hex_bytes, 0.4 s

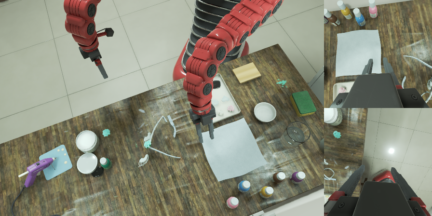R -307 872 601, 0 100 0, -43 0 90, 80. L 92 939 320, 15 89 -43, -95 0 -32, 30. Camera 1021, -7 90 43, 100 7 0

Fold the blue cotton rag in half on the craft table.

8008008008008008000008008008008008008009E8
